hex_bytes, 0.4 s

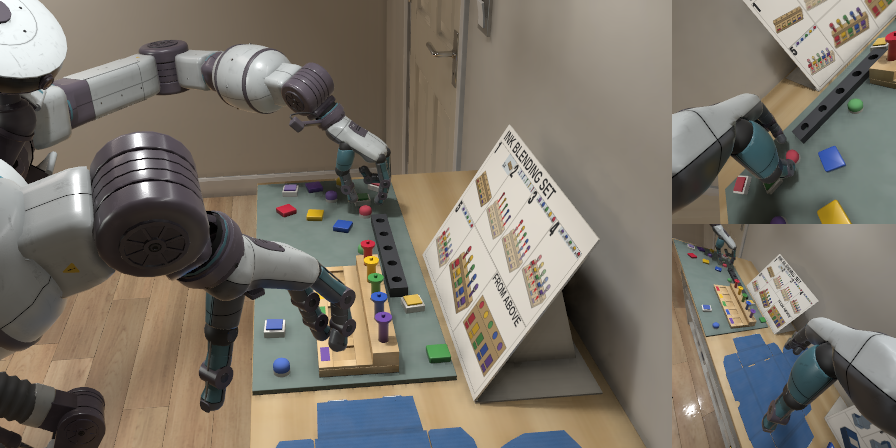R -76 472 596, 0 100 0, 74 0 68, 119, tips 21 -14 152, 30 130 154, 6 130 155. L 43 706 1429, 3 100 0, -97 3 23, 19, tips 21 -30 153, 23 -85 155, 9 -54 93. Base. Camera 763, -1 48 88, 100 3 0

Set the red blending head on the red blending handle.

80080080080080080000080080080080080080080080080080C80A89B800800800D7E800800800800800800800800800800800800
